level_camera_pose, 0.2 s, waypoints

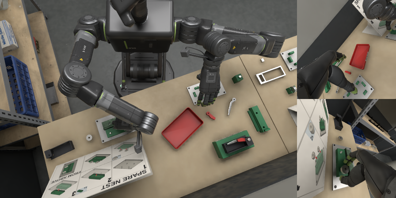R -109 954 91, 0 100 0, -98 0 17, 42, tips 15 18 124, 24 75 125, 6 75 125, -10 40 66, -21 39 59. L 213 806 231, 0 100 0, 0 0 100, 96, tips 15 12 123, 21 -106 124, 4 -106 125, -13 -107 122, -28 -104 102. Base. Camera 1009, 0 97 23, 100 0 0
R473739273500600500402500517042t500500500i500500500m500500500r500500500l500500500 L553701308500600500500500600096t500500500i500500500m500500500r500500500l500500500 B500500500

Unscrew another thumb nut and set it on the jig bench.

R473739273500600500401500517040t500503500i500497500m500498500
